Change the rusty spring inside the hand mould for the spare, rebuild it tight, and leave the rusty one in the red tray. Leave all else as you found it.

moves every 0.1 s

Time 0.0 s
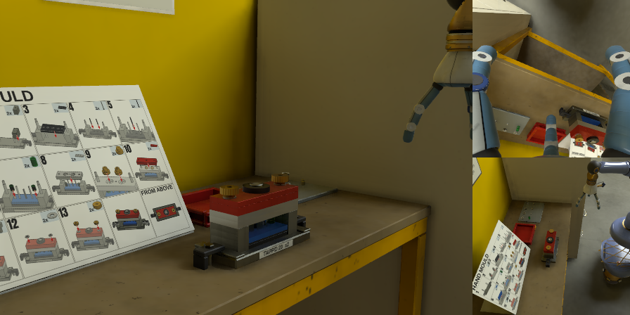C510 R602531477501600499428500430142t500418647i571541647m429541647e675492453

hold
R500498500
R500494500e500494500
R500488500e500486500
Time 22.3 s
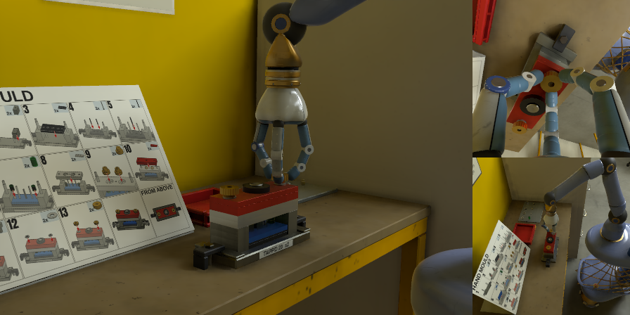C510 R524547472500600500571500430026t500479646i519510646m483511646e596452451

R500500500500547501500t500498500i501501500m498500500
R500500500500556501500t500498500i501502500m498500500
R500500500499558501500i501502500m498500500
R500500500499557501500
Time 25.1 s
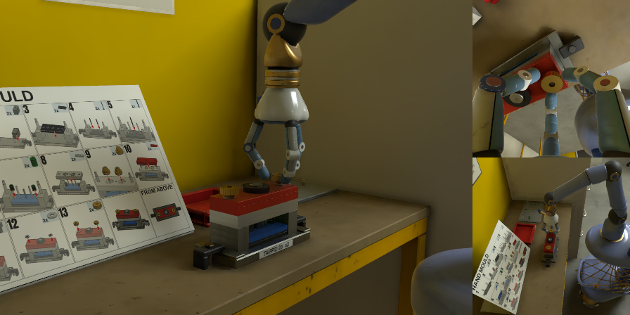C510 R524547473500600500598500478035t500474646i522513646m478512646e589451437

R500500500500500500500
hold
Rt500501500i498499500m502500500
R501500500500498500500t500504500i496498500m504498500
R501500500500496500500
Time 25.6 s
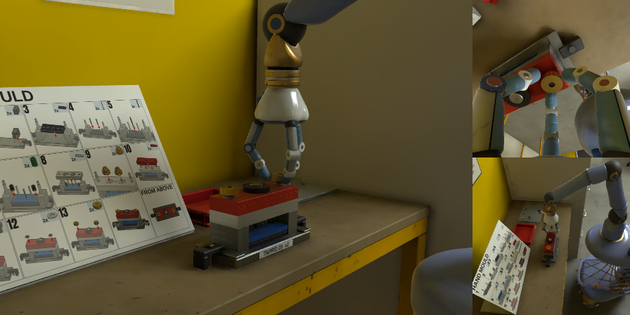C510 R524547473500600500598500479032t500476646i520512646m479512646e589451437

R500500500500493500500t500504500i496498500m503498500
R500500500500490500500t500504500i496498500m504498500
R500500500500481500500t500501500i498498499m502499499
R500500500500471500500t500504498i493495496m508496496
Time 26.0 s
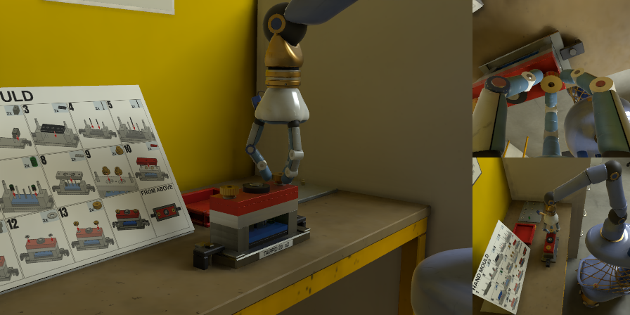C510 R524547473500600500600500497027t500479647i518512647m481510647e590451438

R500500500501459499500t500508496i488492493m512494494
R500500500501450499500t500510496i487491493m514494494
R500499500500446500500t500509496m513494494
R500499500500445500500i488491494
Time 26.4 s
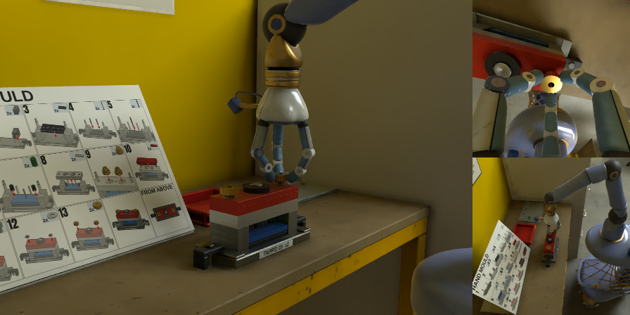C510 R524547473500600501577500563025t500479646i517511646m482509646e590451439

R499499500500446499500
R499499500500446499500m513495494
R500499500500445500500
R500499500500445500500
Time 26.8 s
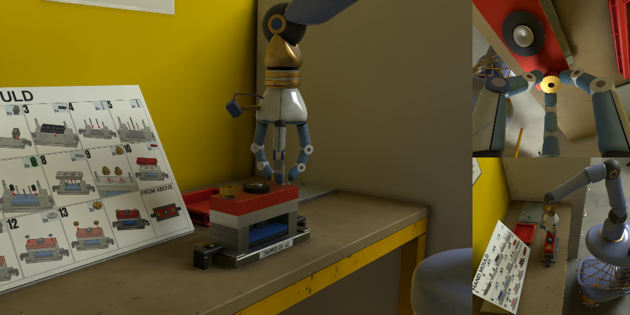C510 R524547473500600500505500600025t500480646i517511646m482510646e591451440

R500499500501445499500
R500499500501445499500
R500499500500446500500
R500499500500446499500i489490494
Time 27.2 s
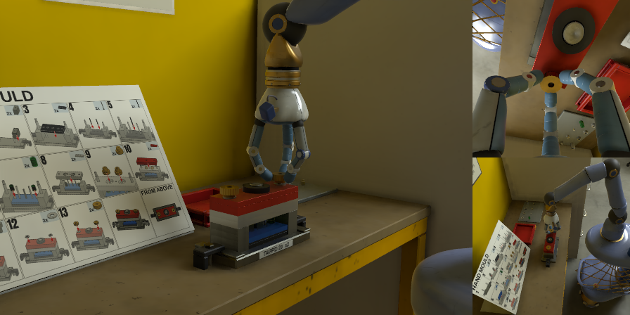C510 R524547473500600501429500570025t500479646i517511646m482510646e592451442

R500499500500446499500
R500499500500445499500
R500499500500445500500
R500499500500445500500
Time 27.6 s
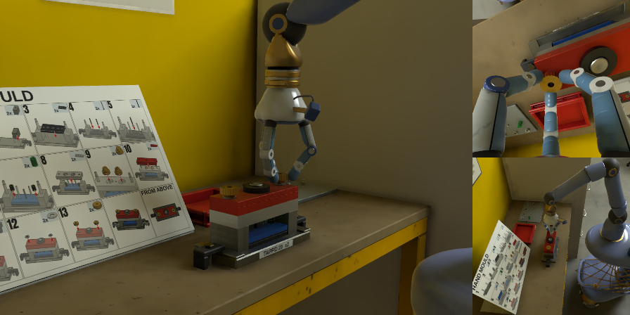C510 R524547473500600500400500494025t500479646i517510646m482510646e593451444

R500499500501445499500
R500499500501446499500
R500499500500445499500e503501508
R500500500500445500500
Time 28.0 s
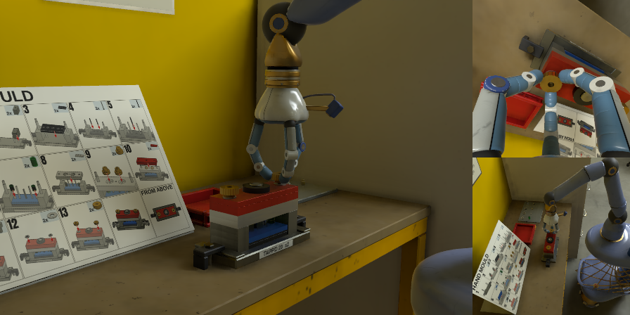C510 R524547472501600500438501422025t500479646i518510646m482510646e594451446

R500500500500446500500
R500499500501446499500
R500499500501446499500
R500499500500445500500
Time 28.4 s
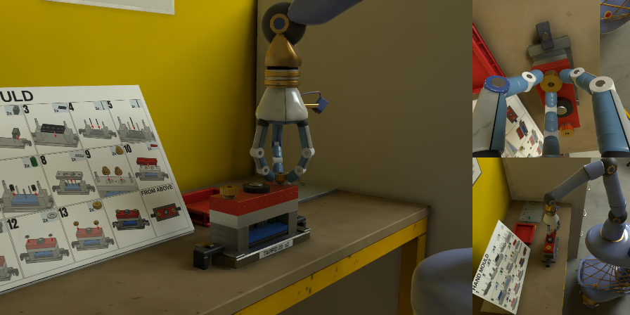C510 R524547472501600501516501401025t500479646i518510646m482510646e595452449

R500500500500446500500
R500500500501449500500
R500499500500468500500
hold
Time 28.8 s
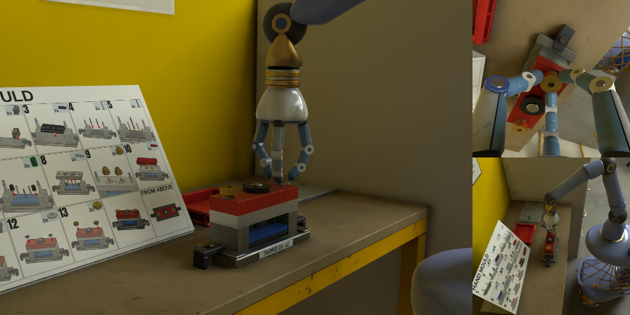C510 R524547472500600500575500434025t500479646i518510646m483510646e596452451

hold
hold
R499500501500503500500t500505498i494495497m506498497
R499500501500509500500t500501500i499500500m501500500
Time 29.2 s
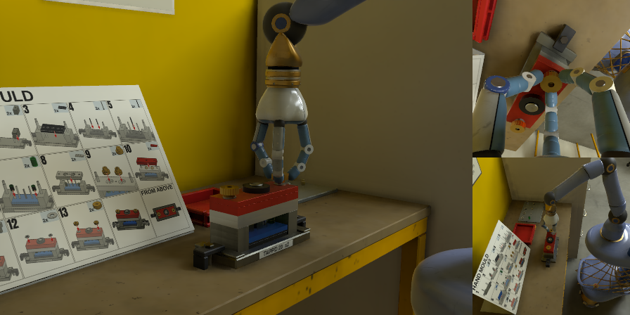C510 R524547473500600500575500433025t500479646i518510646m482510646e596452451

R500499501500528500500t500499500i501500500m499500500
R500499501500548501500t500498500i501500500m499500500
R500500500500556501500t500497500i501501500m498500500
R500500500500557500500t500498500
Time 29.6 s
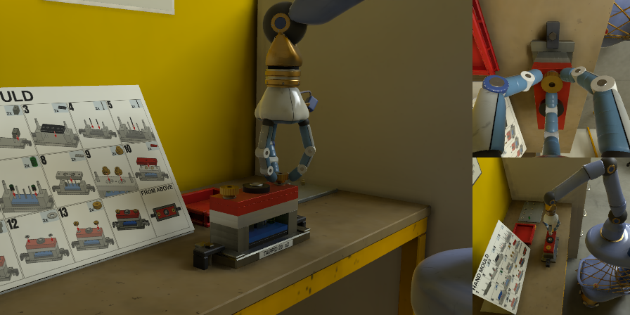C510 R524547473500600501522501402030t500477646i520511647m480512646e595451449

R500500500500558500500
R500500500500557501500i502501500
R500500500499557501500
R500500500499557501500m499500500
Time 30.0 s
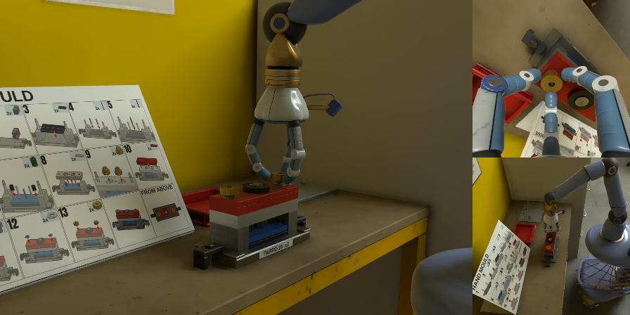C510 R524547473500600500439500421032t500476646i522512647m480512646e594451446

R500500500500558500500t500499501m499501500
R500499500500558500500t500498501i500501500m499501500
R500499500499557501500m499501500
R500500500499558501500
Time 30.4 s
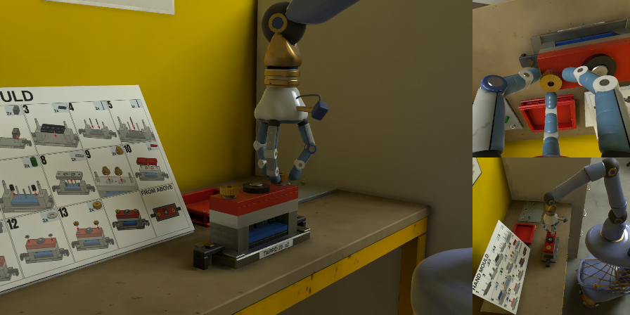C510 R524547473500600500400500497034t500475647i522513647m479512646e593451444

R500500500500558501500
R500500500500557500500
R501500500499557500500
R500500500500557501500
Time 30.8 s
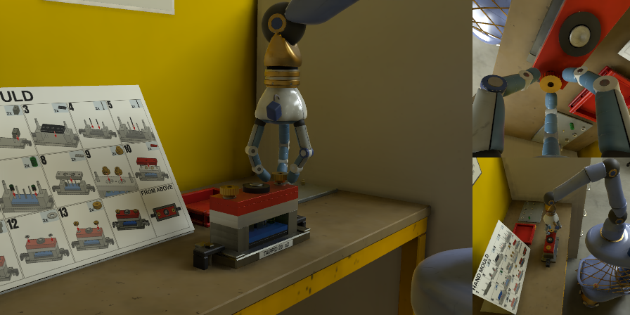C510 R524547473501600500435500576035t500475647i522513647m478513646e591451442

R500499500500557501500
R501499500500557501500
R500500500500558501500
R500500500499557501500
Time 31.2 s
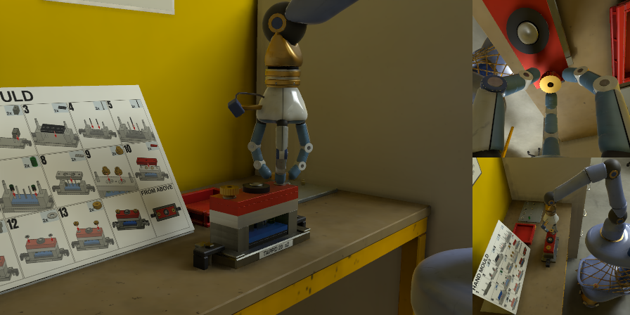C510 R524547473500600501517499599035t500475647i522513647m478513646e591451440

R500500500499557500500
R500500500500558500500
R500500500500558501500
R500499500500558501500
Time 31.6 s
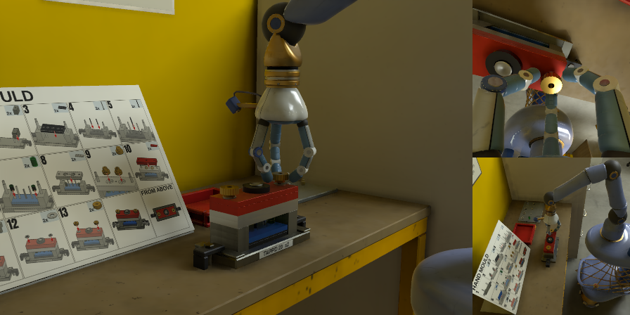C510 R524547473500600500587500549035t500475647i522513647m478513646e590451439

R500499500500557500500
R500500499500554500500
R500500500500534501500
R500500500
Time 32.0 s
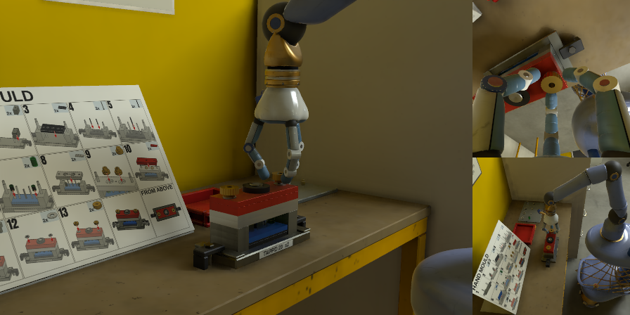C510 R524547473500600501598500479035t500475647i522513647m478513646e589451437

R500500500500501500500
hold
Rt500503500i497498500m502499500
R501500500500498500500t500505500i495497500m504498500
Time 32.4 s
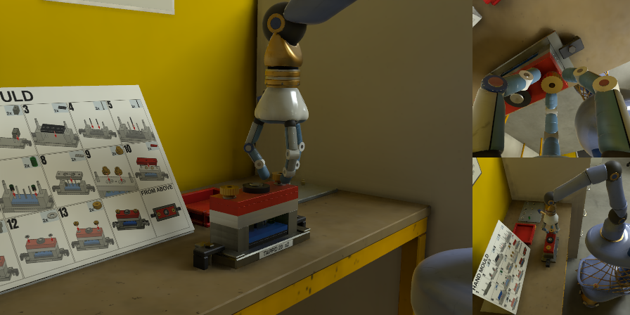C510 R524547473500600501598500478032t500476647i521512647m479512646e589451437

R501500500500496500500t500505500
R500500500500493500500t500505500i495497500m504498500
R500500500500490499500t500502499i497498498m502499499
R500500500500481499500t500506497i492495496m507496497
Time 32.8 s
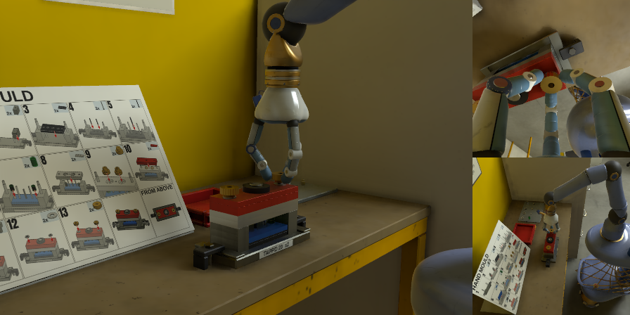C510 R524547473501600501600499492027t500479647i517511647m481511647e589451437

R500500500500471500500t500510495i488492493m512493494
R500499500500459500500t500511495i487491493m514493493
R500499500500450500500
R500499500500446500500
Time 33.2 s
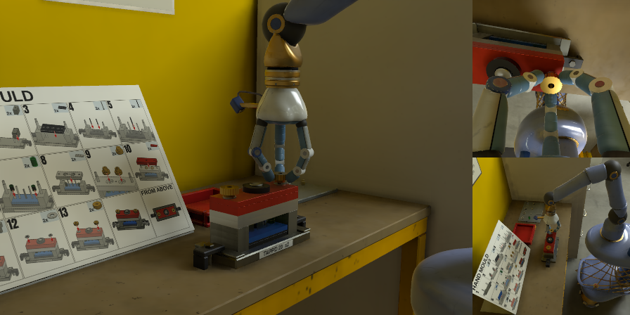C510 R524547473500600500584500555024t500480646i516511646m481510646e590451439

R500499500501445500500
R500499500501446499500m514494494
R500499500500445499500
R500499500500445499500
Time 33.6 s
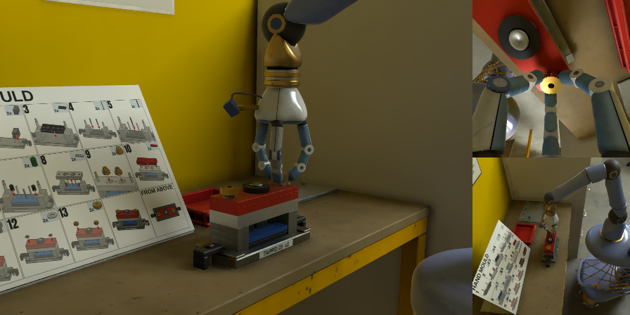C510 R524547473501600500515499599024t500480646i516511646m481510646e591451440

R500499501500446500500
R500499501500446500500i489490494m514495494
R500499501500446500500
R500499501500445499500
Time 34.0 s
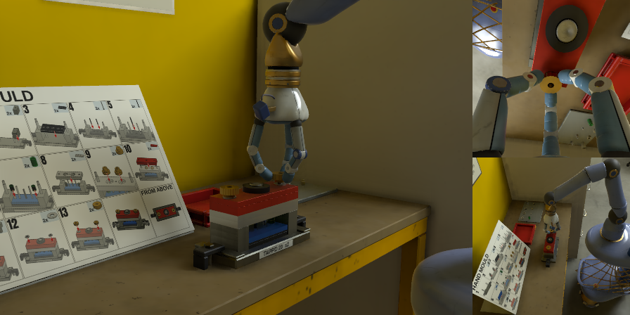C510 R524547473500600500437500577024t500480646i517510646m482510646e592451442

R500499501501445499500
R500499500501446500500
R500499500500446500500
R500499501500446499500
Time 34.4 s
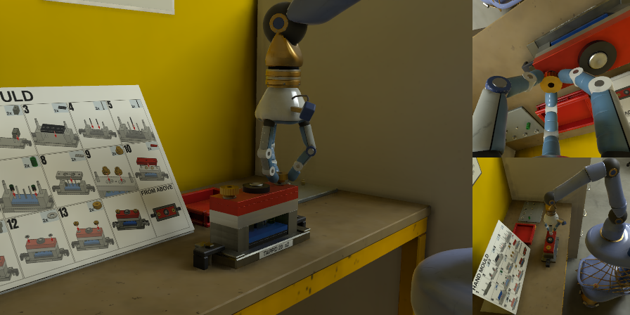C510 R524547473500600500400500505024t500480646i518509646m483510646e592451443

R499499501501445499500
R499499500501445500500i487492493m512494494
R500499500500446500500
R500499501500445499500e503501508
